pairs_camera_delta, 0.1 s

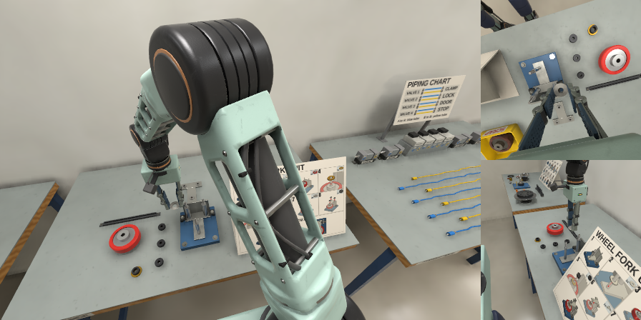R -227 143 671, -1 75 67, -97 14 -18, 32. Base. Camera 715, 0 -75 -66

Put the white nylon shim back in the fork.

position x=+42 y=+15 z=-17 rotation rx=-0.5 ry=+0.4 rz=-0.4 grip=-9 | base forward=+0 left=+0 turn_left=+0.0
